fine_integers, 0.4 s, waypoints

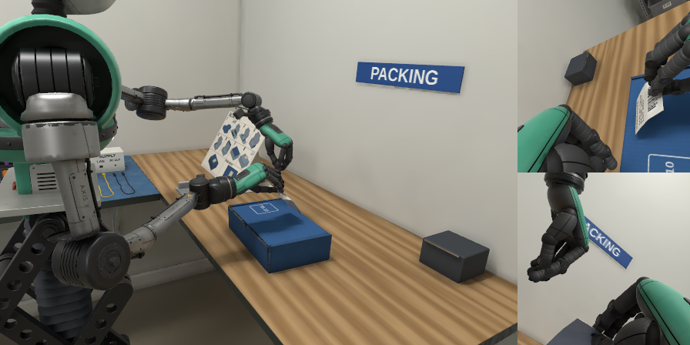R 513 -42 182, 85 0 -53, 53 -1 85, 0, tips 15 41 123, 21 51 125, 4 53 125, -12 47 121, -28 49 109. L 570 66 199, 0 0 -100, -57 82 0, 0, tips 13 -57 118, 20 -46 123, 3 -50 125, -12 -51 122, -28 -53 110. Base. Camera 50 -884 524, 42 86 -30, 90 -43 4
51326,-4167,18199,16113,16009,8950,0,1545,4089,12328,2135,5126,12549,423,5254,12486,-1184,4725,12063,-2759,4879,10923,57007,6626,19883,-9412,29961,52,0,1284,-5660,11849,1963,-4601,12346,343,-5048,12521,-1220,-5086,12173,-2772,-5274,10952,0,0,0

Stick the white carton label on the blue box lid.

51639,-4478,16012,16113,16009,8951,0,1654,5087,11951,2014,4325,12272,442,4872,12300,-1184,4736,12069,-2764,4875,10923,56997,6636,19888,-9413,29962,53,0,1774,-6850,11261,1958,-3605,11859,478,-4319,12112,-1219,-5133,12169,-2777,-5267,10952,-21,14,0
